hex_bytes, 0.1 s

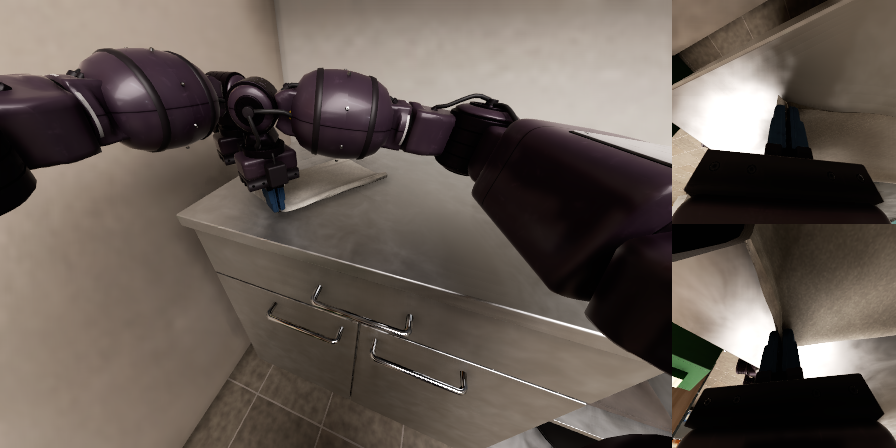R -122 241 381, 0 100 1, 81 -1 58, 3. L -204 240 489, 0 100 1, 80 -1 59, 3. Camera 1166, 0 61 79, 100 0 0

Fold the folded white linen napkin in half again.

7FF7FF80F800800800F288087FD813800800800F30
